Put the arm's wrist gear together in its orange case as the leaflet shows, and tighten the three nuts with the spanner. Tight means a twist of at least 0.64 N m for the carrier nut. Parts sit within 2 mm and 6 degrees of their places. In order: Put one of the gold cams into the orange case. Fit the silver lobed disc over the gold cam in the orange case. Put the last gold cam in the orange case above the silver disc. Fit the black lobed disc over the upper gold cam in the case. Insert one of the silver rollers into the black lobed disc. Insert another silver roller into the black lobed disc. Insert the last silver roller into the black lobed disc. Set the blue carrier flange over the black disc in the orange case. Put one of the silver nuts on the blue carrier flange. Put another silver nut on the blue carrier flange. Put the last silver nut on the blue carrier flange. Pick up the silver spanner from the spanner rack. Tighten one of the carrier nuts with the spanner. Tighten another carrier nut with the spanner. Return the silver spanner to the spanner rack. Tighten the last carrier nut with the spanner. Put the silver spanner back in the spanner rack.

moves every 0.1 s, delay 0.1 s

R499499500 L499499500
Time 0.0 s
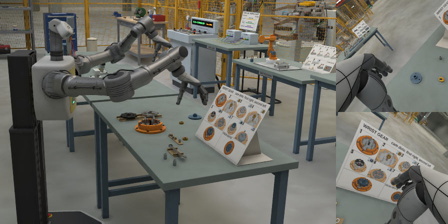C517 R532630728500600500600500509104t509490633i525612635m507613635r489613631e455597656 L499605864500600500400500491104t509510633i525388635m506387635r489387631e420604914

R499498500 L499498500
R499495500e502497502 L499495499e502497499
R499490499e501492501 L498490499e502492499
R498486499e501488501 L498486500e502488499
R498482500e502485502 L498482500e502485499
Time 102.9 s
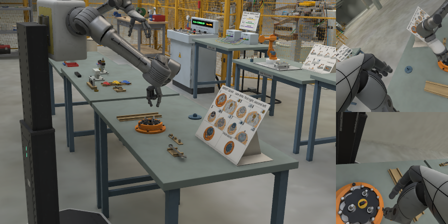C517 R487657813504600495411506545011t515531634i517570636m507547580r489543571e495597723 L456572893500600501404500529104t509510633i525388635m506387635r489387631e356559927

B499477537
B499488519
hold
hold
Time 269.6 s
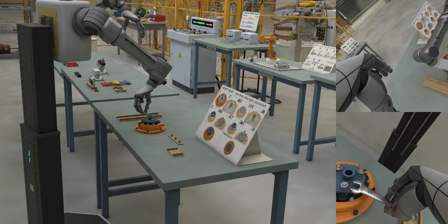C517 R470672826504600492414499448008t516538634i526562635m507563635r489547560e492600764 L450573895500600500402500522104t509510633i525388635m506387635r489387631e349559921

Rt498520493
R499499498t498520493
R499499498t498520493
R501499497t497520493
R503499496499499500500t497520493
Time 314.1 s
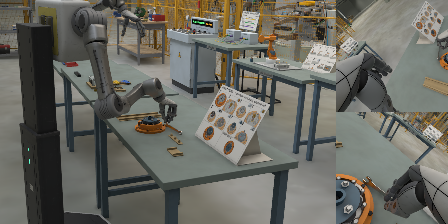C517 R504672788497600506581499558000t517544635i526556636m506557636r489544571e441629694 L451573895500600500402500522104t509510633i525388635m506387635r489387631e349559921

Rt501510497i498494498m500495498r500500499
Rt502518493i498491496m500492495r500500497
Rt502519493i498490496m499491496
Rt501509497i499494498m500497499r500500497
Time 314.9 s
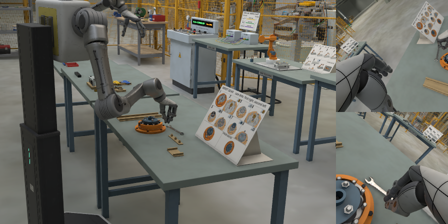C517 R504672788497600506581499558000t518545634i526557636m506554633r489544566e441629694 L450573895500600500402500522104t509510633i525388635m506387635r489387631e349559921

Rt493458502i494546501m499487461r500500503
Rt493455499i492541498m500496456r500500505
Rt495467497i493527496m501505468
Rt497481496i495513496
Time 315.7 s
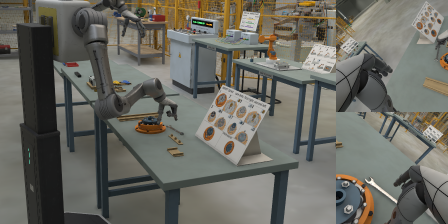C517 R504672788497600506581499558073t509490633i517612634m507547580r489544571e441629694 L450573895500600500402500522104t509510633i525388635m506387635r489387631e349559921

R500494499t501506501i500490501
R500492499t502509501i500488501
R499491499t502510500i500489500
R499489499t502510500i500490497
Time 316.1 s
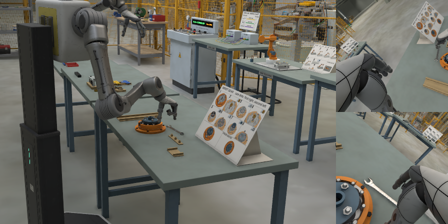C517 R504670787498600506581499558057t510500634i516598636m507547580r489544571e442629693 L450573895500600500402500522104t509510633i525388635m506387635r489387631e349559921

R500489499t502509498i500489493
R500491500t502510495i500490490
R501495501t502510492i500490491
R502496502t503510490i501491495e507499502
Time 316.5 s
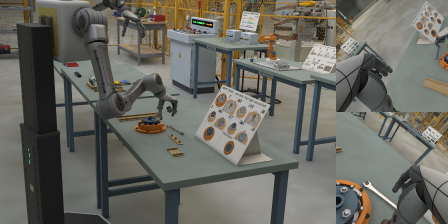C517 R505666788498600506581499558037t513513629i516584626m507547580r489544571e443629693 L450573895500600500402500522104t509510633i525388635m506387635r489387631e349559921

R502497502500501500500t502510493i501490498e508500504
R504497503t502509496
R505498505499501499500t501507499i500495500
R508499508499502499500t501505500i501495500
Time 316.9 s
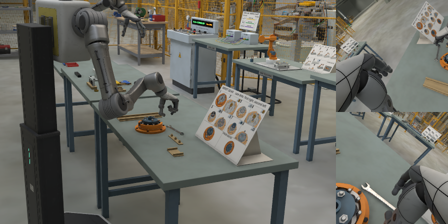C517 R507665789498600505582499557021t515524622i517574624m507547580r489544571e446629695 L450573895500600501402500522104t509510633i525388635m506387635r489387631e349559921

R511500510499503500500t501504500
R512502510498503500500t501505500i500497500
R511504510498503499500t501505500
R509505509t500502499i500497499
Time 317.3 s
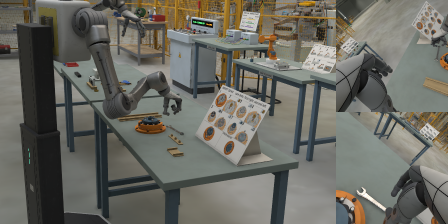C517 R512667794498600502584500553013t516529622i518571624m507547580r489544571e449630702 L451573895500600501402500522104t509510633i525388635m506387635r489387631e349559921

R507506507499502499500t500505499i501493498m500500497r500500498
R505507504499502499500t500501500i500500499m499500500r500499501
R504507503500502499500i500502501m500500501
R503508503500502499500
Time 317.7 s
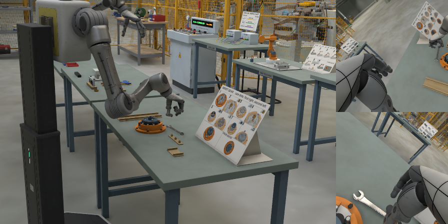C517 R514670797499600501586500551010t517532622i518569623m506547580r489543571e450631707 L450573895500600501402500522104t509510633i525388635m506387635r489387631e349559921

R502509502499502499500
R501508501
R501507500
R500506499
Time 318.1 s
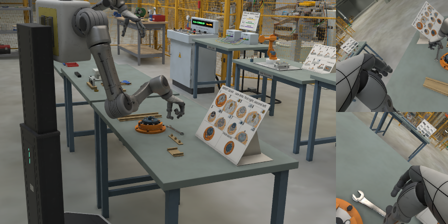C517 R515674798500600500587500550011t517531622i518570624m507547580r489543572e449632709 L450573895500600500402500522104t509510633i525388635m506387635r489387631e349559921

R500505499
R499502499500501500500
R499500499
R500499499500500500500
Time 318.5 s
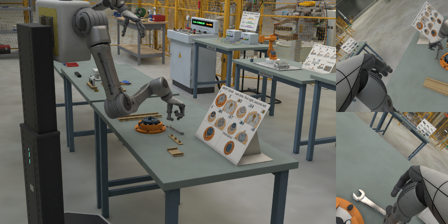C517 R515675798500600500587500549011t517531622i518570624m507547580r489543572e448632709 L450573895500600500402500522104t509510633i525388635m506387635r489387631e349559921

R500499499
R499501499
R498508499500501500500
R498516498500503500500
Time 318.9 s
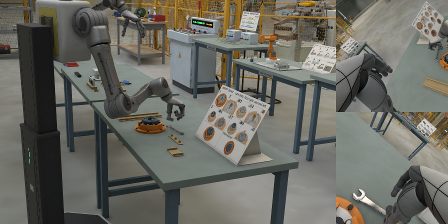C517 R515677798500600500587500549011t517531622i518570624m507547580r489543572e448633709 L450573895500600500402500522104t509510633i525388635m506387635r489387631e349559921

R499522498
R499524499
R499521500
R499516499
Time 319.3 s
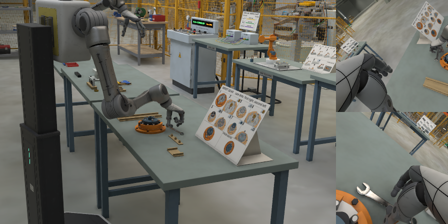C517 R515686798500600500588500547011t517531622i518570624m507547580r489543572e445634711 L450573895500600500402500522104t509510633i525388635m506387635r489387631e349559921

R500509499
hold
hold
Ri499501500
R499500499t500502500i499499500
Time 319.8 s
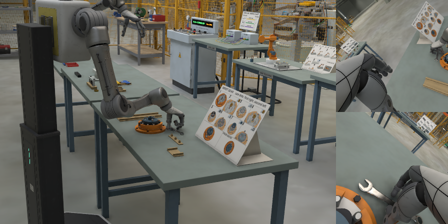C517 R515689798500600500588500547011t517531622i518570623m507547580r489543572e445634711 L450573895500600500402500522104t509510633i525388635m506387635r489387631e349559921

Rt501505500i500496500
R500499499
Rt501505500i501496500
Rt501505500i501496500
Rt501505500i501496500
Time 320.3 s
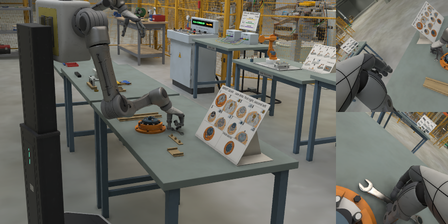C517 R515689798500600500588500547002t517537622i519565623m507547580r489543572e445634711 L450573895500600500402500522104t509510633i525388635m506387635r489387631e349559921

Rt501505500i500496500
Rt500501500i499500500
Rt500504498i500497498m500500498r500501498
Rt501505498i501496498m500500496r500500497
Ri501495498r500500497
Rm500500497r500500497
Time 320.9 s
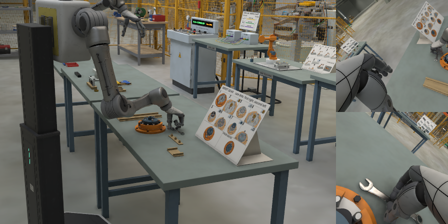C517 R515688798500600500588500547000t518540622i519563623m507547578r489543570e445634711 L450573895500600500402500522104t509510633i525388635m506387635r489387631e349559921

Rt500505498m500500497r500500497
Rt500505498m500500497r500500497
Rt500505498m500500497r500500497
hold
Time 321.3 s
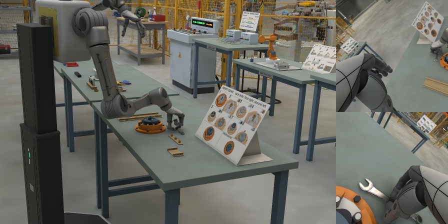C517 R515688798500600500588500547000t518539622i519563623m507547574r489543566e445634711 L450573895500600500402500522104t509510633i525388635m506387635r489387631e349559921

Rt500505498m500501497r500501498
hold
hold
R500500499
hold
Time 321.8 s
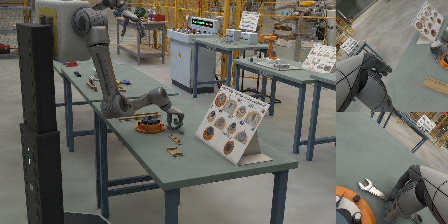C517 R515688798500600500588500547000t518539622i519563623m507548571r489544564e445634711 L450573895500600500402500522104t509510633i525388635m506387635r489387631e349559921

hold
R500489499e506497497
R500478499
R500469499t500505498r500501499
R499466497t500505499i501495498m500500499r500501498
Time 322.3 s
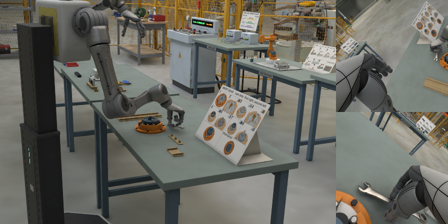C517 R515681797500600500588500547000t518540622i519563623m507548571r489545563e447633710 L451573895500600500402500522104t509510633i525388635m506387635r489387631e349559921

R499471492
R499480484t500505499m500500498r500501498
R499484467500501500500
R499485452t500504498i501494497r500501499
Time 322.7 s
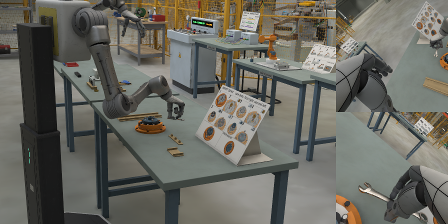C517 R515671790500600500589500546000t518541622i519564624m507548569r489546561e446631703 L450573895500600500402500522104t509510633i525388635m506387635r489387631e349559921

R499488444500502500500
R498491443500502500500t500504498m500501499e489483454
R498494443500502500500t500504499
R498496444t500504499
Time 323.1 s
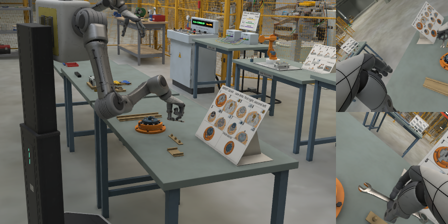C517 R514667766501600501590499544000t518541622i519564624m507549568r489546561e440624683 L450573895500600500402500522104t509510633i525388635m506387635r489387631e349559921

R498498444500502501500t500504499
R498499444t500504498
R498500444499502500500t500504498
R498501443499502500500t500504498
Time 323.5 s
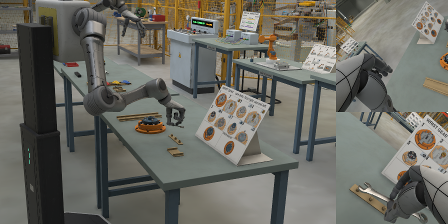C517 R514666742500600500591500542000t518541622i519563624m507549568r489546561e432613665 L451573895500600500402500522104t509510633i525388635m506387635r489387631e349559921

R498503443500502500500t499504499
R498506446500502500500t499504499
R499510461t499504499
R499515477t499504499i501494497
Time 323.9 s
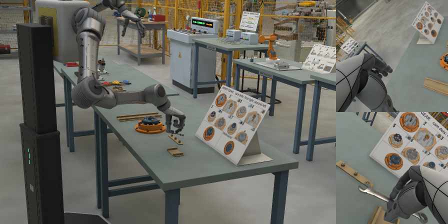C517 R513669720500600501592500540000t518541622i519563624m507549568r489546561e424603654 L450573894500600501402500522104t509510633i525388635m506387635r489387631e349559921

R499525490t499504498
R499534497t499505498
R499532500t499505498
R498523500t499505499
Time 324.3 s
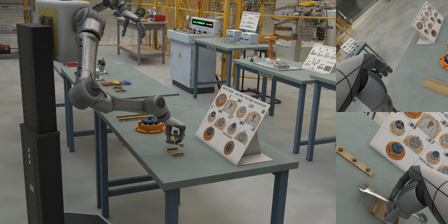C517 R513682718499600500592501540000t518540622i519563624m507549568r489546561e422607658 L451573895500600501402500522104t509510633i525388635m506387635r489387631e349559921

R498512500t499505499
Rt499505498
Rt500506498
Rt500506498
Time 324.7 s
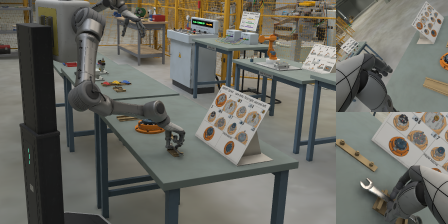C517 R513685718500600500592500540000t518540623i519563623m507549568r489546561e421609659 L450573895500600501402500522104t509510633i525388635m506387635r489387631e349559921

Rt500504498i501496498
Rt500501499i500499499
Rt500499500i500501500
hold
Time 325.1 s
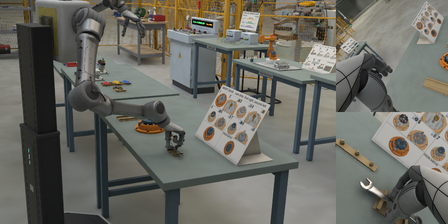C517 R513685718500600500592500540001t518539622i519563622m507549568r489546561e421609659 L451573895500600501402500522104t509510633i525388635m506387635r489387631e349559921

Rt500499500
Rt500498500i500502500
Rt499496500i499504501
Rt499492500i499509501m500499504r500499503
Rt499494500i499507501m500498507r500498506
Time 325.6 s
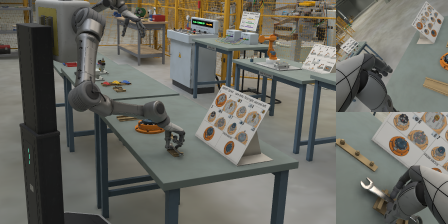C517 R513685718500600500592500540005t517536622i519566623m507549568r489546561e421609659 L451573895500600501402500522104t509510633i525388635m506387635r489387631e349559921

Ri499503500m500498508r500497507
R500498499i500499500m500499508r500498507
R500490499
R499481500i500499500r500500503e503491492
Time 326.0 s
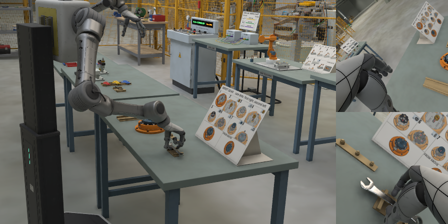C517 R513685718500600500592500540011t516531622i518571623m507547578r489543569e421608659 L451573895500600501402500522104t509510633i525388635m506387635r489387631e349559921

R499476500m500500502e504488490
R499477499e504489490
R499486499e503493494
R499495500e502498498
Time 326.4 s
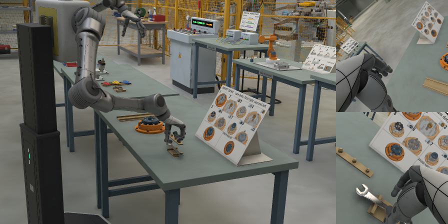C517 R513676717500600500592500540011t516531622i518570623m507546580r489543571e422604655 L451573895500600501402500522104t509510633i525388635m506387635r489387631e349559921

Re502500500
hold
hold
Rt499497503i500505505m499500505
Rt497486510i501518512m498506524
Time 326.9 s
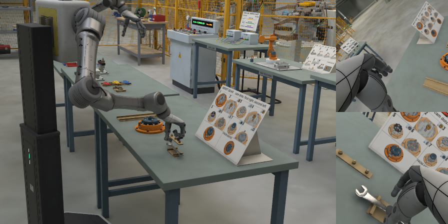C517 R513675718500600500592500540011t516531623i518571624m507546580r489543571e423604655 L451573895500600501402500522104t509510633i525388635m506387635r489387631e349559921

Rt494471512i504531512m497530547
Rt494466507i505531506m500554547
Rt495472501i505522500m502555530
Ri504511498m501538509
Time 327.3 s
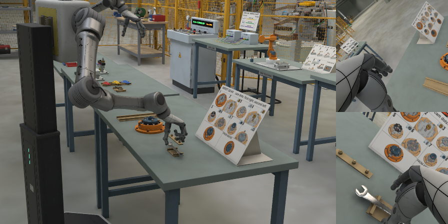C517 R513675718500600500592500540089t510496634i523608636m506594634r489543571e423604655 L451573895500600501402500522104t509510633i525388635m506387635r489387631e349559921

Ri503504499m501519501
hold
Rt500503501i501501500m500497500
R499498500500501499500t501507501i500497500m500491500
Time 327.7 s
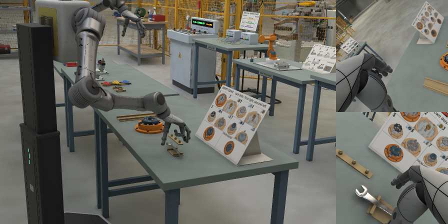C517 R513675718500600500592500540104t509490633i525611635m507612636r489543571e423604655 L451573895500600501402500522104t509510633i525388635m506387635r489387631e349559921

Rt502510501i500493500m500489500
R499498499t502511500i500491500m500489500
R499498499t501509500i500490500m500490500
R500497499t501508500i500490500m500489500
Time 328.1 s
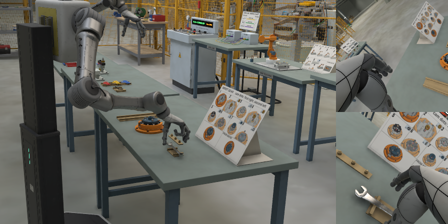C517 R513675717500600500592500539082t511502634i525602636m507599636r489543571e422604655 L451573895500600501402500522104t509510633i525388635m506387635r489387631e349559921

R500497499500501499500t501509500i500490500m500489500
Rt502509500i500490500m500489500
R499498500t501509500i500490500m500489500
R499498499t501509500i500489500m500489500
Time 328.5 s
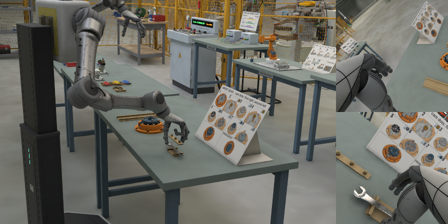C517 R513674717501600500592499538058t512513634i525589636m506585636r489543571e421604655 L451573895500600501402500522104t509510633i525388635m506387635r489387631e349559921

R500498499t502509500i500489500m500489500
R500498499499500499500t502509500i500489500m500494500
R500498499t502510500i500494500m500494500
R500498499500501499500t501509500i500494500
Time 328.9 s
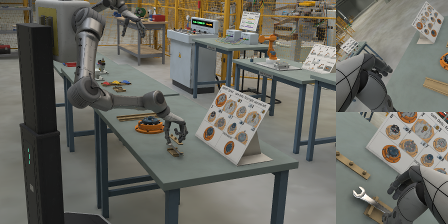C517 R514673717502600499592498538035t514523634i525576636m506573636r489543571e421604655 L451573895500600501402500522104t509510633i525388635m506387635r489387631e349559921

R500498498t501504500i500495500
Rt500500499i500498500
R500498498500501499500t500504499i500496499m500497499r500500499
R501498498t500502500i500499500m500500499r500500501
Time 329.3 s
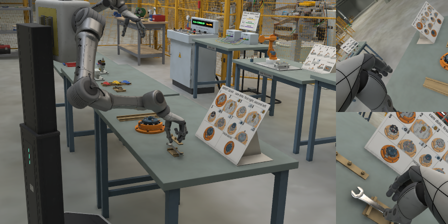C517 R514673716503600499593498537026t515529634i525571636m506570636r489543571e420605655 L451573895500600501402500522104t509510633i525388635m506387635r489387631e349559921

R501498498500501499500
R501498497i500501500r500500501
R500498497499501499500
R500499498m500500501
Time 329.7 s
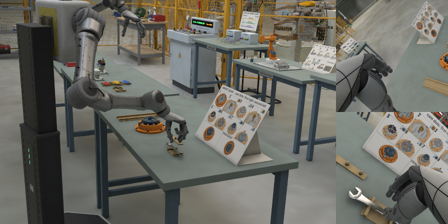C517 R515672716504600499593497536023t515531634i525570636m506570635r489543572e420605656 L451573895500600501402500522104t509510633i525388635m506387635r489387631e349559921

hold
R500500500
R500501500
R499501499
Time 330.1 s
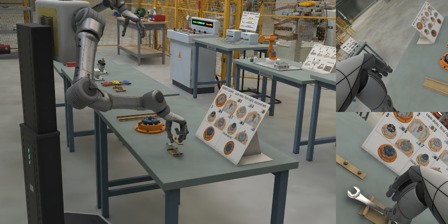C517 R515673715504600498593497535023t515531634i525570635m506570636r489543572e420606656 L451573895500600501402500522104t509510633i525388635m506387635r489387631e349559921

R499501499
hold
hold
R499499500
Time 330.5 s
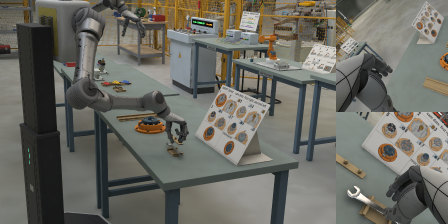C517 R515673715504600498593497535023t515531634i525570635m506570636r489543572e420606656 L451573895500600501402500522104t509510633i525388635m506387635r489387631e349559921

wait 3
R499499500
hold
hold
R497506502
R496513503
R496518503501501500500
R497520501
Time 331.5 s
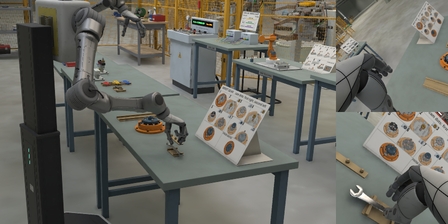C517 R514677716504600499594497535023t515531634i525570635m506570636r489543572e418609659 L451573895500600501402500522104t509510633i525388635m506387635r489387631e349559921

R498519500
R499514499
R499507500
hold
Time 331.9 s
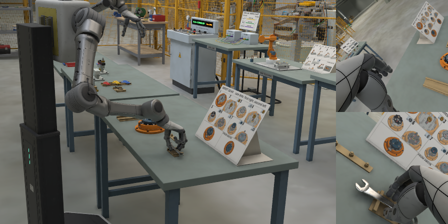C517 R514684717504600499594496535023t515531634i525570635m506570636r489543572e417611662 L451573895500600501402500522104t509510633i525388635m506387635r489387631e349559921

hold
hold
R500498500500499500500
R501496500500498500500
